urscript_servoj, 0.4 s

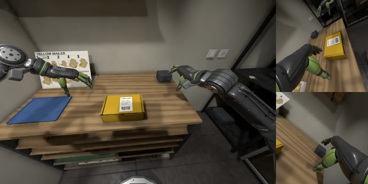R joints 57 56 -38 123 43 -66 40, 539 -201 220, 50 14 -85, 82 23 52, 94, tips 15 -7 124, 24 101 126, 6 101 126, -10 40 66, -21 39 60. L joints 92 72 -71 97 119 -73 -35, 462 289 214, 7 -12 -99, -47 87 -14, 94, tips 15 8 124, 21 -101 125, 4 -101 126, -13 -101 122, -28 -101 104. Torso joints 341. Base. Head 0 40. Camera 107 1 499, 77 0 -64, 0 -100 0
servoj([0.9985, 0.9725, -0.6608, 2.1506, 0.7540, -1.1438, 0.7037]) # right
rq_move(6) # right
set_thumb([0.015, -0.007, 0.124]) # right
set_index([0.024, 0.101, 0.126]) # right
set_middle([0.006, 0.101, 0.126]) # right
set_ring([-0.010, 0.040, 0.066]) # right
set_little([-0.021, 0.039, 0.060]) # right
servoj([1.6080, 1.2527, -1.2432, 1.6996, 2.0726, -1.2708, -0.6047]) # left
rq_move(6) # left
set_thumb([0.015, 0.008, 0.124]) # left
set_index([0.021, -0.101, 0.125]) # left
set_middle([0.004, -0.101, 0.126]) # left
set_ring([-0.013, -0.101, 0.122]) # left
set_little([-0.028, -0.101, 0.104]) # left
set_torso([0.341])
set_base([0.000, 0.000, 0.0000])
set_head([-0.0009, 0.6972])

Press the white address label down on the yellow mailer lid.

halt
